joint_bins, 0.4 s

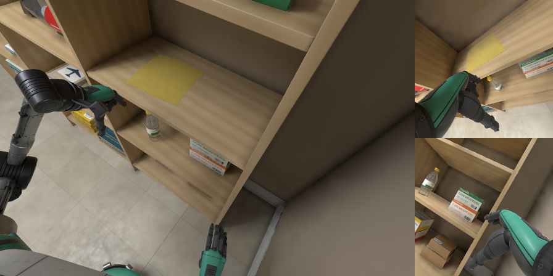R joints -10 21 -18 124 -58 -5 72, 479 -86 577, 64 33 -70, 69 16 71, 96, tips 15 -12 123, 21 106 124, 4 106 125, -13 107 122, -28 104 102. L joints 74 54 -8 121 52 -116 39, 544 331 916, 5 2 -100, -96 -26 -5, 71, tips 15 13 123, 15 -104 124, 6 -43 75, -10 -40 66, -22 -39 59. Torso joints 57. Camera 357 -82 1385, 51 26 -82, 55 -83 8

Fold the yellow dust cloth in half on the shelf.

128 127 128 127 125 129 131 255 128 128 128 128 128 128 128 128 128 128 128 128 128 128 128 127 128 127 127 127 129 128 188 128 128 128 128 128 128 128 128 128 128 128 128 128 128 128 128
